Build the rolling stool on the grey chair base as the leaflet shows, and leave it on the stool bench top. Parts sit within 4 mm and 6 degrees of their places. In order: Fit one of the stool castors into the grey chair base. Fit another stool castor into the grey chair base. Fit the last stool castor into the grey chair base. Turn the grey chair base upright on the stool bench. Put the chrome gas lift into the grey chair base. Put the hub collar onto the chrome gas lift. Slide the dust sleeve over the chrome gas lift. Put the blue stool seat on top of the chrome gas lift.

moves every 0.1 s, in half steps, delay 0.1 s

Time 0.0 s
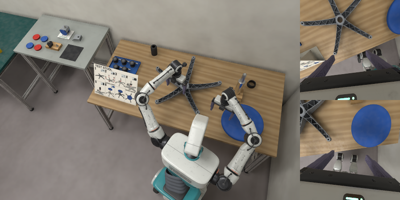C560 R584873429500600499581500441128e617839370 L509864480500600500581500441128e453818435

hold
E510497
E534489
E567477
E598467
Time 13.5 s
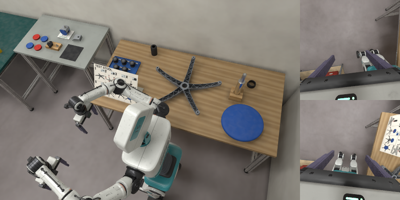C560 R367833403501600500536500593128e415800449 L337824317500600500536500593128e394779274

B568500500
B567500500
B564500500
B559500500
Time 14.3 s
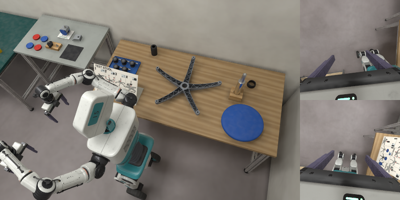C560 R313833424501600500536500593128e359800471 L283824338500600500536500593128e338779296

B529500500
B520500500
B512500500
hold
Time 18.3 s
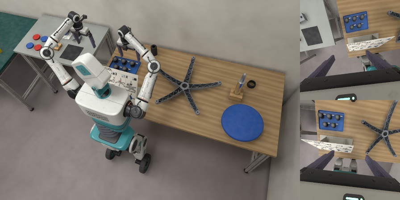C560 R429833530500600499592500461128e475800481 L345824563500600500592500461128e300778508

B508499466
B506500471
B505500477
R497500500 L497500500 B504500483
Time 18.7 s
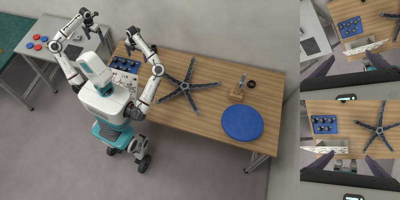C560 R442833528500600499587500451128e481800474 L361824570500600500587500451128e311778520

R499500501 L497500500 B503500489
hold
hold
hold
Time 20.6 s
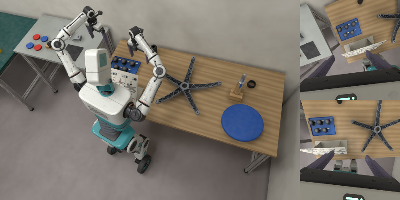C560 R445833527500600499586500448128e483800472 L366824572500600500585500448128e314779523

hold
hold
hold
hold
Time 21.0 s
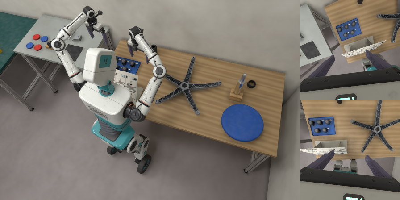C560 R445833527500600499586500448128e483800472 L366824572500600500585500448128e314779523

hold
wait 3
L496500502
L491498504501496497500
L485496506502492495500
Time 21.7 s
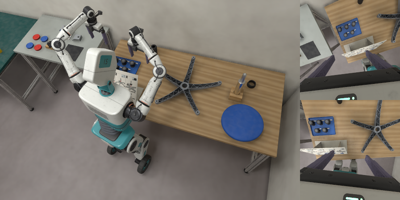C560 R445833527500600499586500448128e483800472 L366824572500600500586500448128e314779523

L478494509502490495500
L470494511501486493500e478502485
L462494514502482490500
L456494514504480489500e464508483
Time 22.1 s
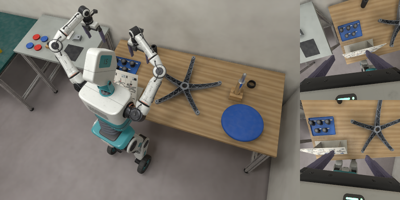C560 R445833527500600499585500448128e483800472 L360823574505600502590496457128e310780522

L451496517503478488500
L445498519503476486500e456516480
L441502519502474484500e455518476
L440506517500472480500e450526476
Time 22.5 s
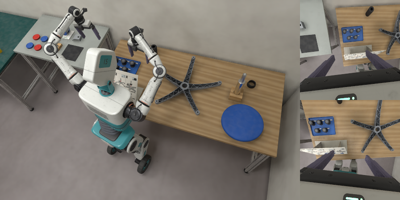C560 R445833527500600499586500448128e483800472 L349823578515599506595487473128e300783518

L438512518499472478500
L438518518499472477500e449538478
L442526518496470476500
L450532515493472475500e454550483
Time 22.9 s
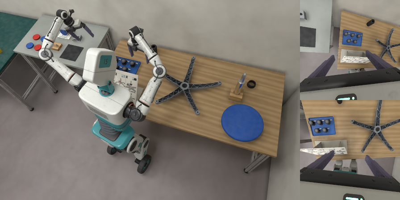C560 R445833527500600499586500448128e483800472 L334827582533594511594467498128e286793512

L457542516493474475500
L467548519493474473500e459562491
L482554519489476470500
L497558519487480471500
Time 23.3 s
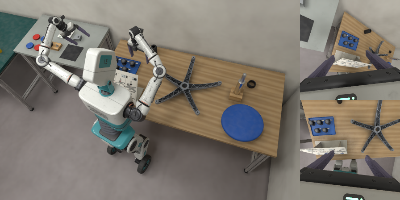C560 R445833527500600499586500448128e483800472 L327837586551585513583447518128e277808510

L513560520486484471500
L529560522485488474500e492566521
L549558523485490474500e499570529
L568552521485494474500e509568535
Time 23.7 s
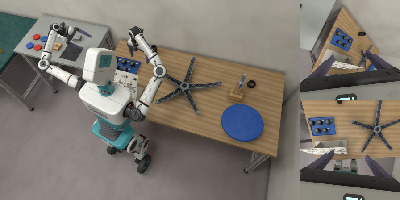C560 R445833527500600499586500448128e483800472 L332849590566575510569435531128e274819513

L582546519483498477500
L595536518485500480500
Re501500502 L605528512487504484500e532542549
L612520507486506487500
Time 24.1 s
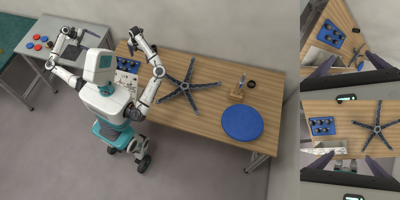C560 R445833528500600499586500448128e483800472 L353859594578563502557429541128e280835524

L626512500485508489500e547518558
L617512493481506497500e546504552
L596508490480502504500e545494544
L581510485478500509500e543488540
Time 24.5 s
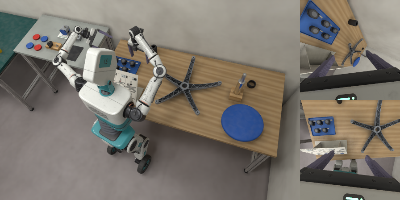C560 R446833528500600499585500448128e483800472 L376861593580559491556432547128e288838533

Re498500501 L565514483477496517500e540478533
Re498504501 L548516484475492522500e536472528
L533514486475488524500e534468523
L520514487477486527500e529466516
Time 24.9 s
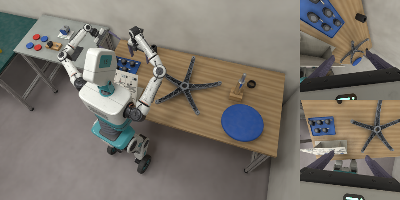C560 R445833527500600499586500448128e483800472 L390864589570569481562454563128e300832543

L509514492480484528500e528464514
L501510497482480529500e526462511
L496506500486480528500e523462508
L490502502489480526500e519462505
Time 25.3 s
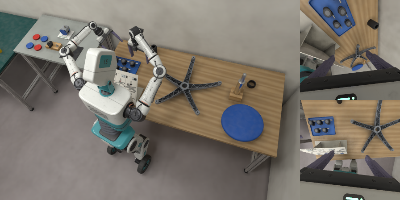C560 R445833528500600499585500448128e483800472 L391866588558579479561475575128e304825545

L487500506491478525500e519462503
L483498507493478525500e517464499
L480496509494480522500
L481494511495482519500e512468497
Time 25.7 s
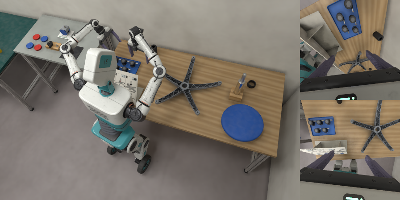C560 R445833527500600499585500448128e483800472 L388866589545587482551491586128e308817545

L481494511499482518500
L482492508500484515500e507472495
L483494505499486513500
L485492506499488509500
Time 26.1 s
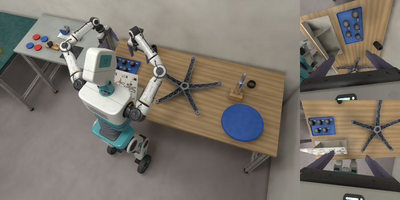C560 R445833527500600499585500448128e483800472 L383864591535593487538499592128e311810544

L490494507499490507500e505484496
L492496506500494504500
hold
L498500501501500502500
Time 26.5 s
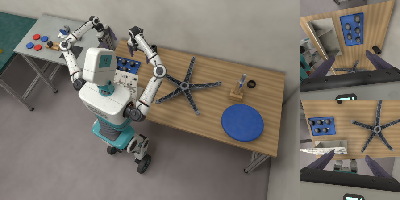C560 R445833527500600499586500448128e483800472 L381864592533594488534500594128e311808544

hold
hold
hold
B501500500
B503500500
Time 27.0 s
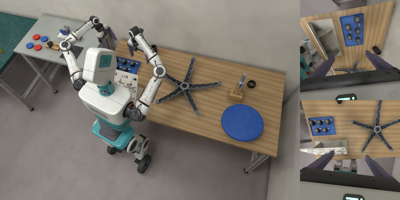C560 R445833527500600499586500448128e483800472 L381863592532594488534500594128e312808544

B506500500
B508500500
B508500500
B507500500
